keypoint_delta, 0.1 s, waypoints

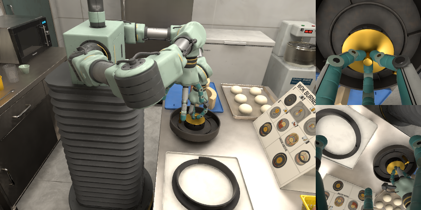R 103 408 665, 0 100 0, 8 0 100, 142, tips 0 -82 147, 71 41 147, -71 41 147. L 205 610 884, 0 100 0, -71 0 -71, 8, tips 0 11 147, 11 -7 146, -11 -6 147. Base. Camera 688, 2 53 85, 100 -3 0

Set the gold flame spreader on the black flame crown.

R501500500 L500501500506499506494499494t500489494i487507492m514509491 B500501500
